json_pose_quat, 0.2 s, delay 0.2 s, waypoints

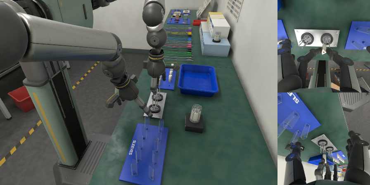R 398 -133 104, 17 33 -93, -89 46 0, 126, tips 0 -75 145, 23 74 147, 0 74 147, -23 74 147. L 463 -22 120, 0 2 -100, -5 -100 -2, 8, tips 0 15 145, 23 -90 139, 0 -11 146, -23 -90 138. Base. Camera 560 -671 568, -21 79 -58, 97 24 -3
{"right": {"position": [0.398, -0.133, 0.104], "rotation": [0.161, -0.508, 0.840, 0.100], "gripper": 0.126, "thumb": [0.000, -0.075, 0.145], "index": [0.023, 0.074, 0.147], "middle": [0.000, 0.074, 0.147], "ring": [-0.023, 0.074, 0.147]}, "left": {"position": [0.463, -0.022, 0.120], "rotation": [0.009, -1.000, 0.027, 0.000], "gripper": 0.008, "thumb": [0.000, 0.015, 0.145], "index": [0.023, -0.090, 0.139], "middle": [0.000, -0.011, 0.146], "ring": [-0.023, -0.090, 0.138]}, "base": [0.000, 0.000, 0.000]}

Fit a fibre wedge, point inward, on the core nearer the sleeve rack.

{"right": {"position": [0.398, -0.133, 0.105], "rotation": [0.159, -0.505, 0.843, 0.094]}, "left": {"position": [0.463, -0.023, 0.117], "rotation": [0.010, -1.000, 0.028, 0.000], "gripper": 0.000, "thumb": [0.000, 0.013, 0.144], "index": [0.023, -0.089, 0.139], "middle": [0.000, -0.008, 0.145]}}
